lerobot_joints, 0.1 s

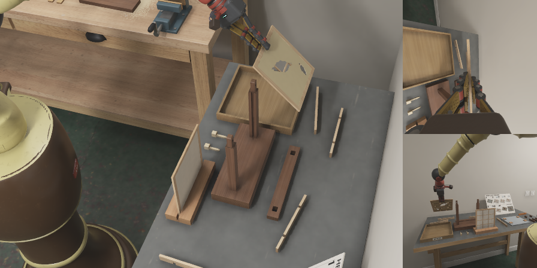R joints -26 25 33 69 -60 37 2, 811 221 299, 64 -26 -72, 67 -27 69, 5. Torso joints 355. Camera 690 -983 1355, -5 64 -77, 100 -3 -9
{"j1.pos": -26.0, "j2.pos": 24.8, "j3.pos": 32.9, "j4.pos": 68.5, "j5.pos": -59.6, "j6.pos": 37.0, "j7.pos": 2.4, "grip.pos": 4, "t1.pos": 355.0}

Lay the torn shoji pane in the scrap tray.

{"j1.pos": -29.1, "j2.pos": 26.4, "j3.pos": 38.2, "j4.pos": 66.0, "j5.pos": -69.2, "j6.pos": 37.3, "j7.pos": 14.4, "grip.pos": 0, "t1.pos": 355.0}
